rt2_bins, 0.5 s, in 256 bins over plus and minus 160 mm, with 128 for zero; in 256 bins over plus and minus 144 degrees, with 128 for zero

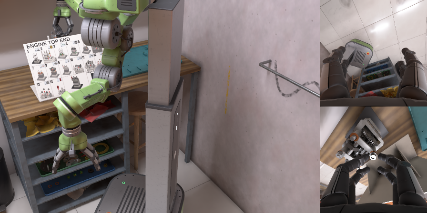R 582 -437 1030, -2 17 -98, -99 -12 0, 19, tips 19 -17 147, 18 18 147, -18 17 147, -18 -17 147. L 96 468 924, 0 0 -100, 93 37 0, 126, tips 18 74 147, 18 -74 147, -18 -74 147, -18 74 147. Base. Camera -389 1312 1782, 18 -82 -54, -97 -23 2

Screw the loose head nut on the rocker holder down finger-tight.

0 126 127 129 128 128 134 216 128 128 128 128 128 128 128 128 128 128 128 128 128 128 128 128 128 128 0 128 128 128 128 128 128 128 128 128 128 128 128 128 128 128
